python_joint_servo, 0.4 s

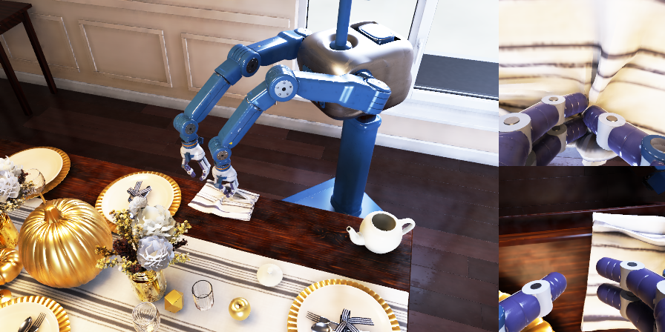R joints 105 -16 48 12 -57 -125, 661 -45 66, -5 11 -99, -69 71 11, 24, tips 0 -21 145, 12 20 147, -12 20 146. L joints 112 -22 71 15 -43 143, 580 55 18, -8 -2 -100, 70 -71 -5, 0, tips 0 10 146, 12 -4 147, -12 -3 147. Torso joints 704. Camera 1003 1125 1220, -32 -66 -68, -89 46 -2
right.servo_j([1.836, -0.282, 0.832, 0.218, -1.002, -2.185])
right.gripper.move(0.024)
right.move_thumb(0.000, -0.021, 0.145)
right.move_index(0.012, 0.020, 0.147)
right.move_middle(-0.012, 0.020, 0.146)
left.servo_j([1.947, -0.376, 1.244, 0.255, -0.750, 2.501])
left.gripper.move(0.000)
left.move_thumb(0.000, 0.010, 0.146)
left.move_index(0.012, -0.004, 0.147)
left.move_middle(-0.012, -0.003, 0.147)
torso.move(0.704)

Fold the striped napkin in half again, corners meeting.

right.servo_j([1.835, -0.281, 0.829, 0.217, -1.004, -2.183])
right.move_thumb(0.000, -0.021, 0.146)
right.move_middle(-0.012, 0.021, 0.147)
left.servo_j([1.951, -0.367, 1.242, 0.272, -0.763, 2.483])
left.move_thumb(0.000, -0.005, 0.139)
left.move_index(0.012, 0.005, 0.142)
left.move_middle(-0.012, 0.009, 0.142)
